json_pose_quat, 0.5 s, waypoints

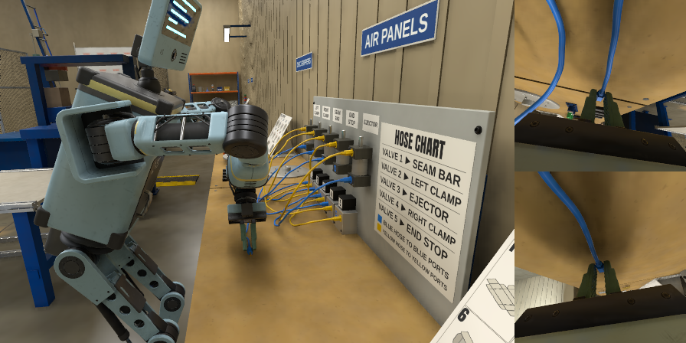R 383 -234 33, -1 -63 -77, 100 -2 1, 14. L 385 356 37, 1 63 -77, -100 0 -1, 14. Base. Camera 331 -1044 466, 10 96 -26, 99 -11 -3
{"right": {"position": [0.383, -0.234, 0.033], "rotation": [0.238, 0.674, 0.658, -0.236], "gripper": 0.014}, "left": {"position": [0.385, 0.356, 0.037], "rotation": [0.242, -0.666, 0.665, 0.234], "gripper": 0.014}, "base": [0.000, 0.000, 0.000]}

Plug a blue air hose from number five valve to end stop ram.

{"right": {"position": [0.408, -0.213, 0.148], "rotation": [0.274, 0.583, 0.758, -0.099], "gripper": 0.000}, "left": {"position": [0.404, 0.282, 0.179], "rotation": [0.279, -0.559, 0.769, 0.135], "gripper": 0.000}}
